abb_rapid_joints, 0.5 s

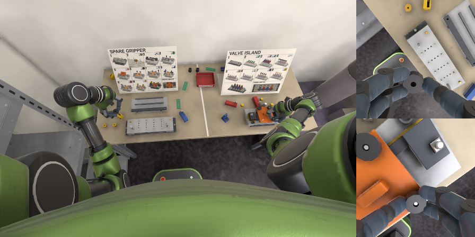R joints 53 27 55 30 -95 67, 426 -616 90, -7 -10 -99, -51 -85 12, 15, tips 0 -18 144, 12 12 146, -12 15 147. L joints 16 -3 134 34 -104 139, 428 257 322, 0 0 -100, 75 -66 0, 14, tips 0 16 145, 12 -15 147, -12 -15 146. Torso joints 844. Base. Head -4 67. Camera 94 -8 965, 39 -3 -92, -7 -100 0
T_ROB_R: MoveAbsJ [53.3,27.2,54.6,30.5,-95.0,67.1], vmax, fine, tool0;
T_ROB_R: g_MoveTo 15.2;
T_ROB_R: Set_thumb [0.0,-18.5,144.5];
T_ROB_R: Set_index [11.5,12.4,146.3];
T_ROB_R: Set_middle [-11.5,15.2,146.5];
T_ROB_L: MoveAbsJ [16.4,-2.5,133.7,34.2,-104.1,139.0], vmax, fine, tool0;
T_ROB_L: g_MoveTo 14.0;
T_ROB_L: Set_thumb [0.0,15.8,145.5];
T_ROB_L: Set_index [11.5,-15.4,146.8];
T_ROB_L: Set_middle [-11.5,-15.2,146.1];
Set_torso [843.6];
Set_base [0.0,0.0,0.0];
Set_head [-4.1,66.7];

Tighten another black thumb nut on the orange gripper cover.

T_ROB_R: MoveAbsJ [53.4,19.5,66.5,31.9,-72.6,109.4], vmax, fine, tool0;
T_ROB_R: g_MoveTo 0.6;
T_ROB_R: Set_thumb [0.0,-4.7,138.6];
T_ROB_R: Set_index [11.5,1.1,141.1];
T_ROB_R: Set_middle [-11.5,0.8,140.7];
T_ROB_L: MoveAbsJ [16.5,-2.5,133.6,34.3,-104.1,138.9], vmax, fine, tool0;
T_ROB_L: g_MoveTo 0.2;
T_ROB_L: Set_thumb [0.0,4.5,141.3];
T_ROB_L: Set_index [11.5,-4.3,142.6];
T_ROB_L: Set_middle [-11.5,-6.9,143.0];
Set_base [-0.1,0.0,0.0];
